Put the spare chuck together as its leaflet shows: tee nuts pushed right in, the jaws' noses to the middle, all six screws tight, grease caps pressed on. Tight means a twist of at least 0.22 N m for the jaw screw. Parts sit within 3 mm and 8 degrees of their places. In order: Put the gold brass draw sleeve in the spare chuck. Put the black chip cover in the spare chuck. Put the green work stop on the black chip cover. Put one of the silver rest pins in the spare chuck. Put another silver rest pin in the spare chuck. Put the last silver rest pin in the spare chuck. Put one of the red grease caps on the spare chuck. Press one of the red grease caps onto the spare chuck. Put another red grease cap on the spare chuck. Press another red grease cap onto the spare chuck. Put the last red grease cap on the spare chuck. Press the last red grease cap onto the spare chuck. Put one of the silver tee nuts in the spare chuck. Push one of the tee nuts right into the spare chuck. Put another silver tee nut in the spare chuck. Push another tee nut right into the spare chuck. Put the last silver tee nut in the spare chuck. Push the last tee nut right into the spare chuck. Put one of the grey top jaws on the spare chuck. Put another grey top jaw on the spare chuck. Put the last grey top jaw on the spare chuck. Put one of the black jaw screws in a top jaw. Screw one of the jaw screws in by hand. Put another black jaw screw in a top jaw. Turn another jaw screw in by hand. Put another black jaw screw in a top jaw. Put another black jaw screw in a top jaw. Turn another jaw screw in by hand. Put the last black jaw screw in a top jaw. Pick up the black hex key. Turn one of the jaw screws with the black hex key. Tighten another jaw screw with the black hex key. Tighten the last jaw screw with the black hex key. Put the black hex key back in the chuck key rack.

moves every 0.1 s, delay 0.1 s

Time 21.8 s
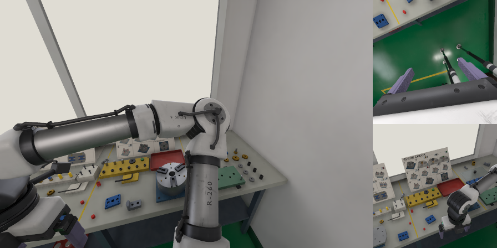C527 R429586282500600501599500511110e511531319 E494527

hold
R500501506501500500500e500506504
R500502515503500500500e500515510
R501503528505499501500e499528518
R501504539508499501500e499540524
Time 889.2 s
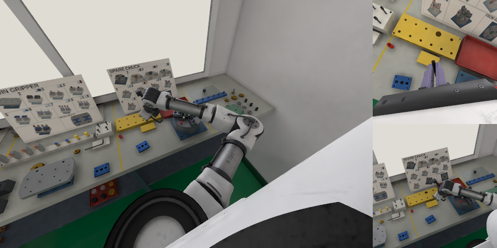C549 R445624378467584543545474585007e548581320 E474549

R486512496504488492500
R487511496505488492500
R488512495505487491500
R487511495504487491500
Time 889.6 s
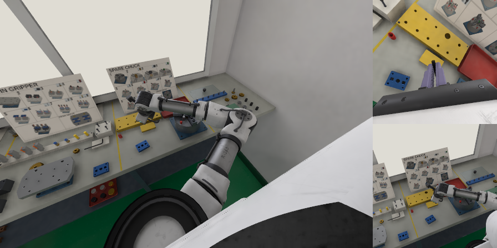C549 R440628377470585543526464590007e543578324 E474549

R488511496504487491500e487492509
R488511496504487492500
R488511496504487492500
R488509496505488492500
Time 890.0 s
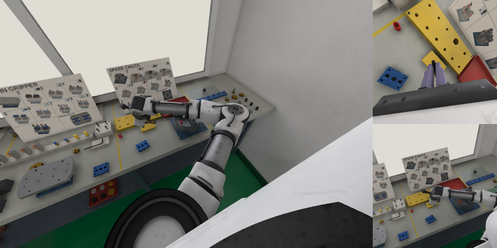C549 R434633375473587542503457590007e537576327 E474549

R488509496505488491500
R488508496505487491500
R488507496504487491500e485490508
R490507497504487492500
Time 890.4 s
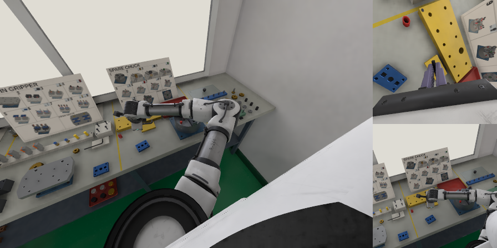C549 R429637373476587543481452586007e531573331 E474549

R491508498505488492500
R492512498504491494500
R493512499502495496500
R496515500
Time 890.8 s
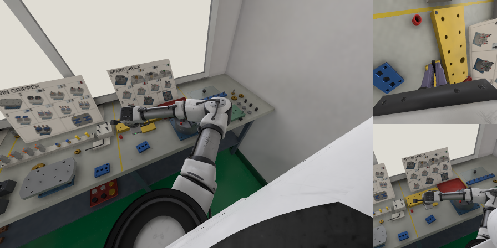C549 R426643372478587545463450579007e526575333 E474549

R498516501500499500500
R499513501
R500508501
hold
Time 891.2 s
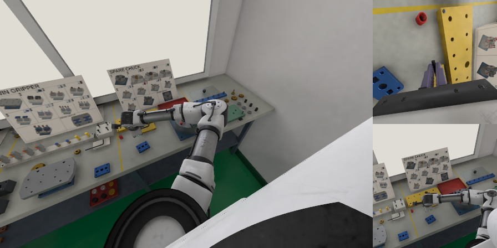C549 R425649373478587544462450578007e525578333 E474549

hold
hold
R500504500
R500507500
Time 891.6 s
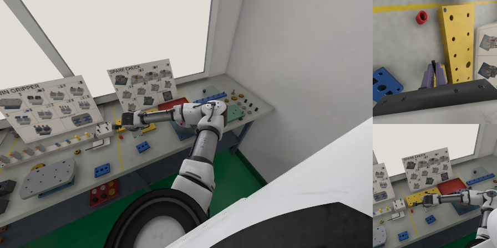C549 R425650373478587544462450578007e525579333 E474549

R500508500
R500506500e499500501
R500505500
R500503500
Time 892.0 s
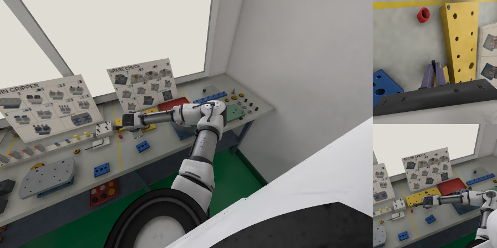C549 R425650373478587544462450578007e525577334 E474549

hold
hold
hold
R501503500500500500515
R501503500500500500507
